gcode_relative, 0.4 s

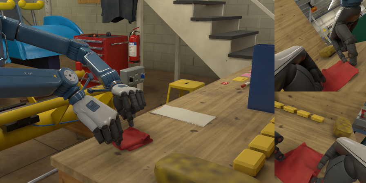R 694 -414 883, 26 23 -94, 70 -71 2, 16, tips 22 38 178, 22 88 179, 9 62 105, -14 57 94, -30 55 85. L 771 -307 903, 23 -55 -81, -32 74 -59, 0, tips 30 -63 114, 24 -68 177, 9 -62 106, -14 -57 94, -32 -55 85. Camera 681 -1382 1345, 10 96 -28, 99 -11 -1

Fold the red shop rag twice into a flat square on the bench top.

T1 G91 G1 X3.8 Y-4.3 Z0.0 A0.0 B0.0 C0.0 S3.9
T1 M100 (thumb) 0.4 3.0 -0.2
T1 M100 (index) 0.7 -5.5 0.2
T2 G91 G1 X-0.1 Y-0.2 Z0.0
